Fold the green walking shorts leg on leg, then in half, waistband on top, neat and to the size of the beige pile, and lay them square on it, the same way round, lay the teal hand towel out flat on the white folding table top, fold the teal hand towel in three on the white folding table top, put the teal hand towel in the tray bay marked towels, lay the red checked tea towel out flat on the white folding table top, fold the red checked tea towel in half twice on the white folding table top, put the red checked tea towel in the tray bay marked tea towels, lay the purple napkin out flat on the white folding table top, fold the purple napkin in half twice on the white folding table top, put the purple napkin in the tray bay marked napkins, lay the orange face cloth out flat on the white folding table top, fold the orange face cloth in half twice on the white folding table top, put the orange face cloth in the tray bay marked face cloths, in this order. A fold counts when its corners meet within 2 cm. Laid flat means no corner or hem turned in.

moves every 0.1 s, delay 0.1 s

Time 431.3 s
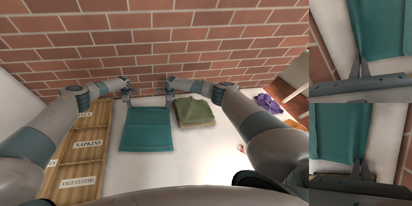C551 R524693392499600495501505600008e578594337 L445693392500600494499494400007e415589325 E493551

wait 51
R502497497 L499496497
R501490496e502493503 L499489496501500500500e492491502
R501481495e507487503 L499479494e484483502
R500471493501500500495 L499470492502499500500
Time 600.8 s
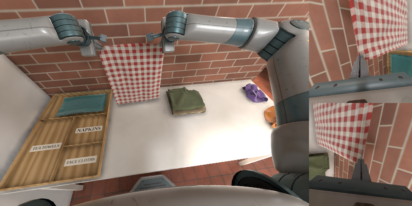C551 R507570416489556582493417555002e597538338 L422570407490555583507583445002e362530298 E493551

R500464545510501501500 L492463543509499502500
R500468541508501501500 L493467538508499501500
R500472537507501501500e485494504 L492470534507499501500
R499475533506501500500 L492474531506499501500e515496512
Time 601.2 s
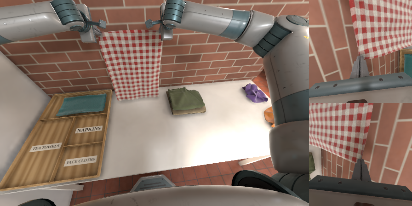C551 R506559430488547587494412547002e593536340 L421558421489548587506588453002e366529302 E493551

R499478529506501500500 L491477529506499501500e514496511
R499483523505501500500 L493483523505499501500
R500488518 L494488516504499501500
R502493511503501500500 L496493509
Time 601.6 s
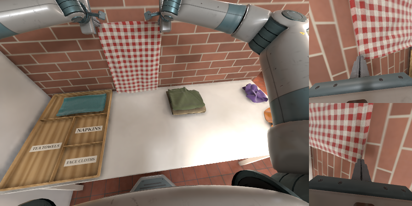C551 R505552440488542590495409542002e589533341 L419551431489543590505591458002e370527305 E493551

hold
hold
hold
hold
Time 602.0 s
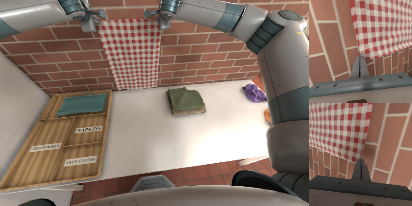C551 R504551443488540591495408540002e587534341 L419550433489541591505591460002e371527306 E493551

hold
hold
hold
hold
